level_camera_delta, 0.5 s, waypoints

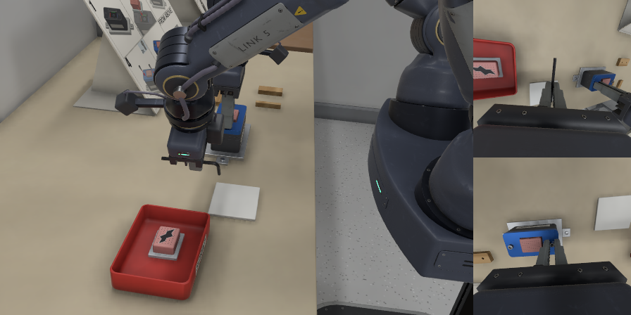R 9 447 819, 0 100 0, -12 0 -99, 9. L -39 432 649, 5 91 42, 11 -42 90, 4. Base. Camera 521, 3 54 84, 100 -6 0

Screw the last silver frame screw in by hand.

R499500501501629500498 L500500500500499501496 B500500501
